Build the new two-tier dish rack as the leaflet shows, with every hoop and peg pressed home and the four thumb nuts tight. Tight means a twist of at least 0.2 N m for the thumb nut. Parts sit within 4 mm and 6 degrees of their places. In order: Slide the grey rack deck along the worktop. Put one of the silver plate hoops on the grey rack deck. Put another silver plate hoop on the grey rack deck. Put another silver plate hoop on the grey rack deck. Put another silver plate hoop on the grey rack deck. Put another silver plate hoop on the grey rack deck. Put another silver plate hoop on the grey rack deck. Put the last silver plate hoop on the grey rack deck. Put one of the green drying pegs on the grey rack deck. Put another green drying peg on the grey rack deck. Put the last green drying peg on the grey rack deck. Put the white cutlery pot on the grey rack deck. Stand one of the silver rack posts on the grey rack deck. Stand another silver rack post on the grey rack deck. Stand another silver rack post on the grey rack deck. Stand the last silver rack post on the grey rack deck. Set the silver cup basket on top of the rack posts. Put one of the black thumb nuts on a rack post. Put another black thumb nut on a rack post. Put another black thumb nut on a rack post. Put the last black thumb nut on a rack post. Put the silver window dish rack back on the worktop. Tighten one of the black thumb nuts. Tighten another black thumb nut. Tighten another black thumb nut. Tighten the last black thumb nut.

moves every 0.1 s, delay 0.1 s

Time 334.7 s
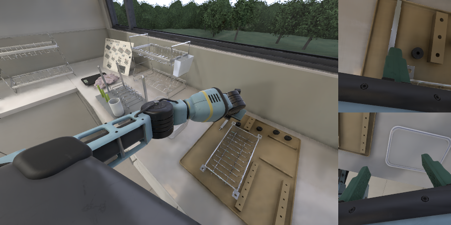C543 R615565245500600500597500474089e634539176 L587612363543579544571500430000e492563311 E526543

L500500501500500500500
hold
hold
L504508504
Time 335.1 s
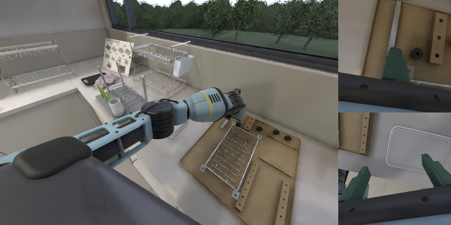C543 R615565245500600500597500474089e634539176 L588612364543579544571500430000e492563311 E526543

L507515508500499500500
L507514506
L504508503
hold
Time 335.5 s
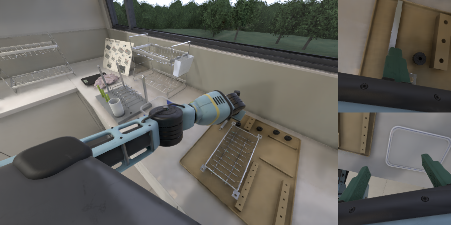C543 R615565245500600500597500474089e634539176 L590617366543579544572500431000e500563304 E526543

hold
hold
hold
L497493497
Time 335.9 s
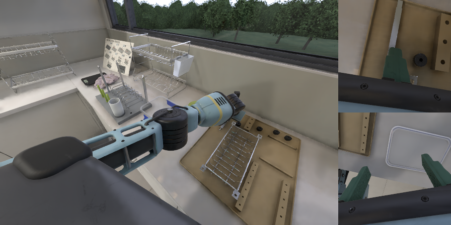C543 R615565245500600500597500474089e634539176 L590618366543579544572500431000e502562302 E526543

L493487493
L491484493
L493480493
L496480495
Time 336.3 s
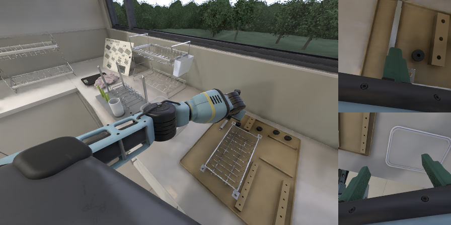C543 R615565245500600500597500474089e634539176 L588612363543579544572500431000e492562312 E526543

L499488498
hold
hold
hold
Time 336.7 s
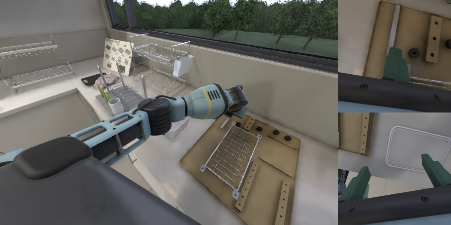C543 R615565245500600500597500474089e634539176 L587607363543579544572500431000e490561313 E526543

B499497495
B497490486
L501500499 B495481477
B493475470
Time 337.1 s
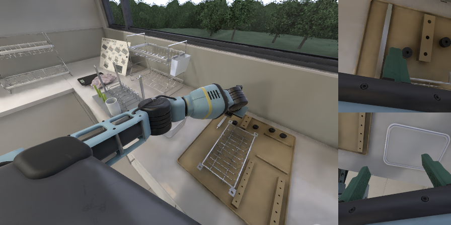C543 R615564245500600499597500474089e634539177 L587607362543579544572499431000e489561313 E527543

B492472466
B492473467
B493478473
B495486481
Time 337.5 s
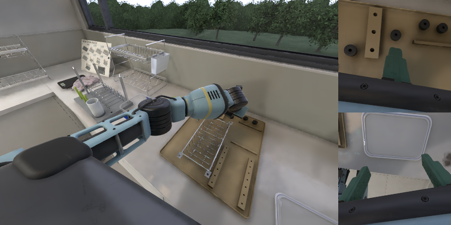C543 R615565245500600500597500474089e633539179 L587608363543579544572500431000e488561314 E526543

B498494491
hold
hold
hold
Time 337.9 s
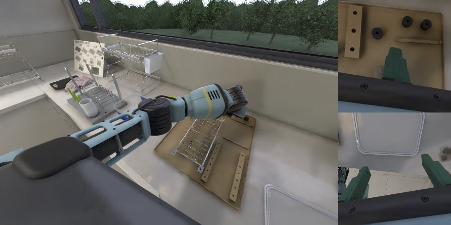C543 R615565245500600500597500474089e634539176 L587608363542579544572500431000e491561313 E526543

hold
hold
hold
hold
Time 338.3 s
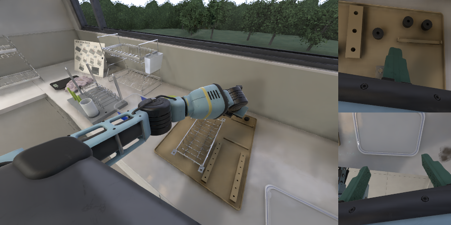C543 R615565245500600500597500474089e634539176 L587607363543579544572500431000e490561313 E526543

L488500506499499501522
L474501511498497501500
L460503517498496502500
L453505519497496503500
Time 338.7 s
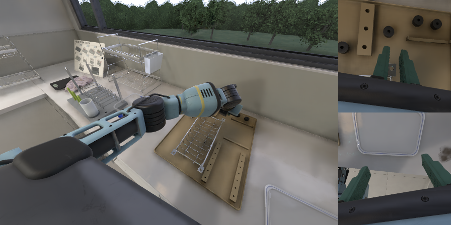C543 R615565245500600500597500474089e634539176 L579608366540580544574500433022e485562316 E526543

L450505522496495503500e460502519
L450505522496495503500e461500517
L451504522497495503500e463500514
L453504521497495503500e467501510
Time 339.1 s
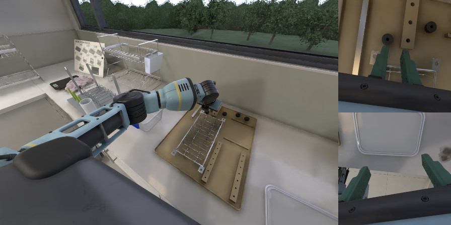C543 R615564245500600500597500474089e634539176 L554610377533584543579500439022e464563326 E526543

L463505517497496502500e475501506
L476507511498498501500
L489506505499499501500
L497502502
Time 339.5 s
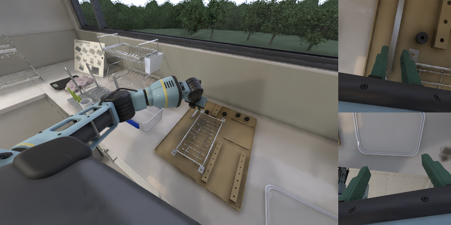C543 R615565245500600500597500474089e634539176 L543612382529586541582500442022e456564328 E526543

L500500500
hold
L501501501500500500503
L504507505
L508514508500500500496
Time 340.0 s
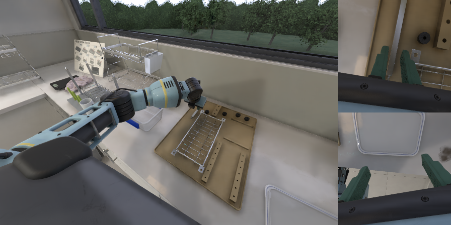C543 R615565245500600500597500474089e634539176 L543613382529586541582500442024e456565328 E526543

L509518509
L507517508
L505515507
L505512506
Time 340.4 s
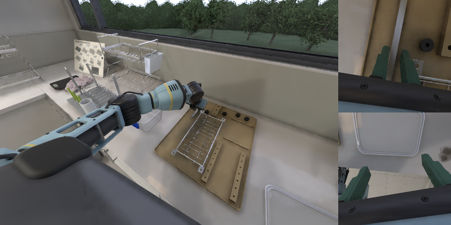C543 R615565245500600500597500474089e634539176 L546620386529587541582500442020e462567326 E526543

L503507504
L501502501
hold
L499500500500500500480
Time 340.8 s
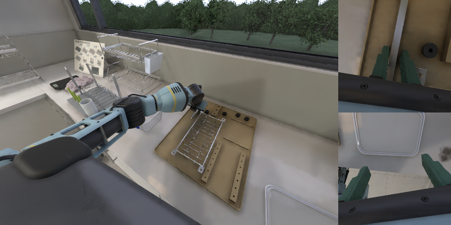C543 R615565245500600500597500474089e634539176 L547623387529586541582500442020e466568325 E526543

hold
hold
hold
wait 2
L501492500
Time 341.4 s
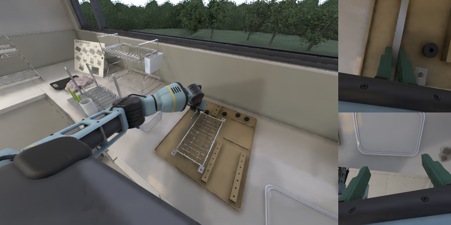C543 R615565245500600500597500474089e634539176 L547623388529586541582500442011e466568325 E526543

L501484500
L500476501
L500474500
L500475500
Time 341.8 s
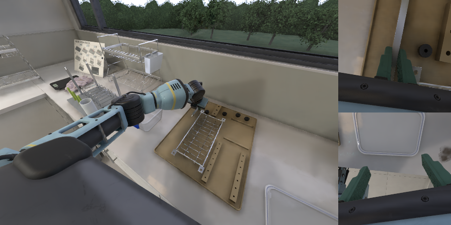C543 R615565245500600500597500474089e634539176 L547617388529586541582500442011e465566326 E526543

L500479500
L500488501
L500496501
L500499500
